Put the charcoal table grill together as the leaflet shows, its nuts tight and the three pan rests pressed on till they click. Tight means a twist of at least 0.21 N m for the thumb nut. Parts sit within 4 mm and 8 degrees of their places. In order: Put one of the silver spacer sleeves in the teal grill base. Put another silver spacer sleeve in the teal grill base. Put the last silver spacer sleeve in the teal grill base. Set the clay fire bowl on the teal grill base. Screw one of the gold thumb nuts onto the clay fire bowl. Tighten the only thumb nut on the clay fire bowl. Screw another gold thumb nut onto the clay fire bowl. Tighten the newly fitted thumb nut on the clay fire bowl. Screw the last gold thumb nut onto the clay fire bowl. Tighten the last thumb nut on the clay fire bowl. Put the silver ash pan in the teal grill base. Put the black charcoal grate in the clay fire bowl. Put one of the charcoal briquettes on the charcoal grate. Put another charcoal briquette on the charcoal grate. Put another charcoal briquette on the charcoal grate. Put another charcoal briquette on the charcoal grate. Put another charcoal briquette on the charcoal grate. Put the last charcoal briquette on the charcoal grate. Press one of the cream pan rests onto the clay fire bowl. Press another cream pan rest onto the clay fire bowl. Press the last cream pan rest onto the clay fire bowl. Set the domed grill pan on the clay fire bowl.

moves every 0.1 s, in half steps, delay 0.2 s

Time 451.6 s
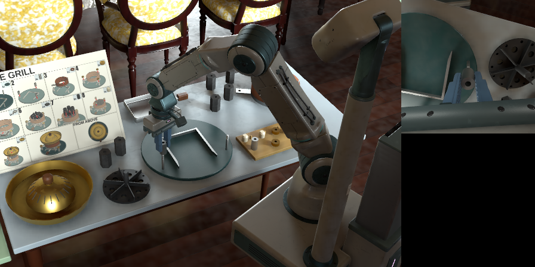C539 R482785590501600500429501430022e537672548

R498500501
R498502501
R498504501
R499504503
R499502503
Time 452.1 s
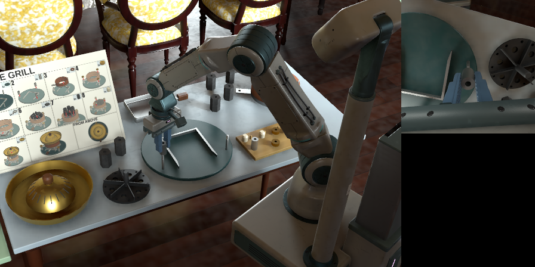C539 R482785590501600500429501430022e537673548

hold
hold
R500502500e497502495
R500504500
R499508498
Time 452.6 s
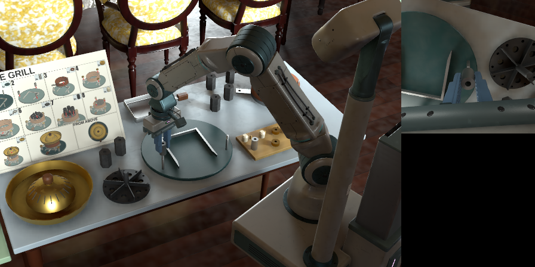C539 R482786590501600500429501430022e536673548

R499510498
R500512500
R501514502
R502520499
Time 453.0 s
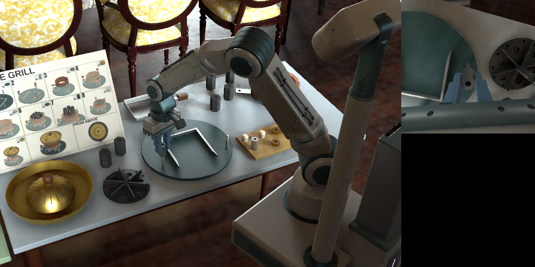C539 R481787590501600500429501430022e535674548

R502526499
R500530500
R499530503
R499530503
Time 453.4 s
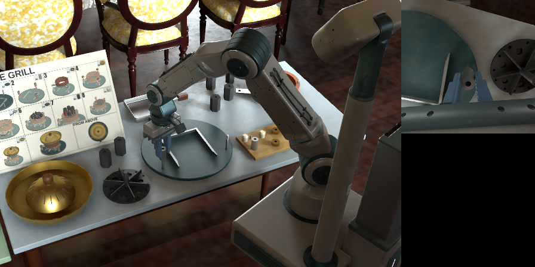C539 R482792590501600500429501430022e533675548

R500530500
R500530500
R498526501
R500516500
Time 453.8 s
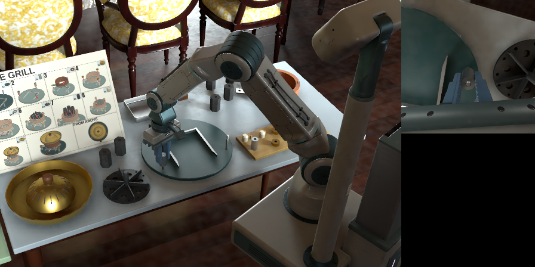C539 R482798590501600500429501430022e529678550

hold
hold
hold
R500500500500500500525
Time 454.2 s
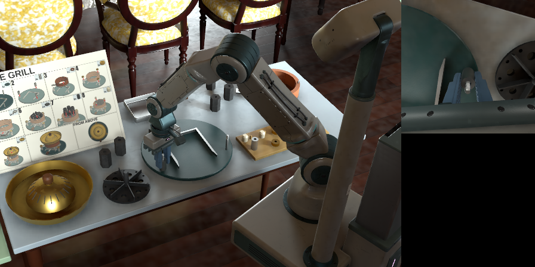C539 R482802590501600500429501430022e527680551

hold
hold
hold
hold
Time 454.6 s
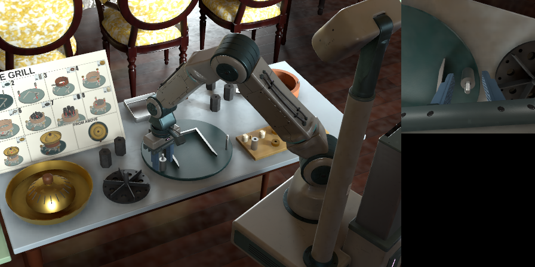C539 R481802590501600500429501430047e527680551

hold
R502490499
R502476499
R502452499
R503434501
R513420506
R529422512e553464490
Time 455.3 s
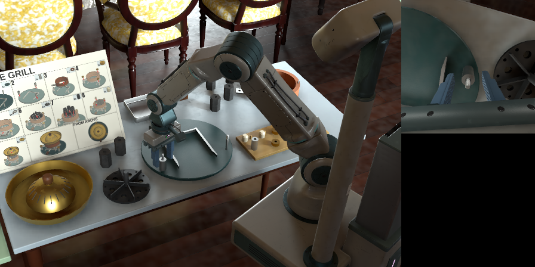C539 R482797590501600500429501430047e530677550

R554450522
R579480531
R592496537
R595498537
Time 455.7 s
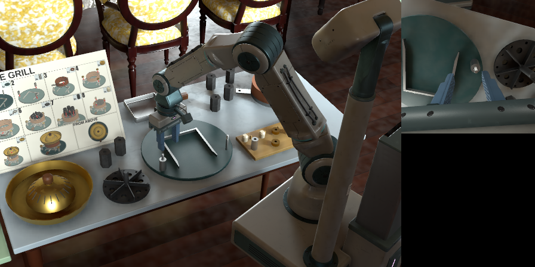C539 R488783592501600500429500430047e541670548

R595500535
R593502536
R593500536
R593500536
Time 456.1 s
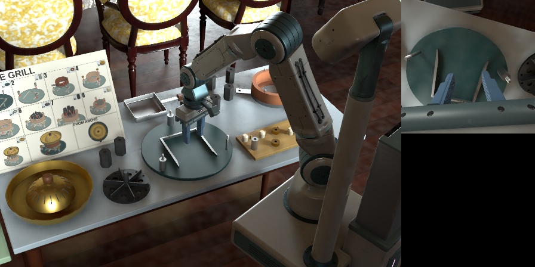C539 R507782599501600500429500430047e552665552

R595498535500500500500
R597498533
R597496533
R595498535
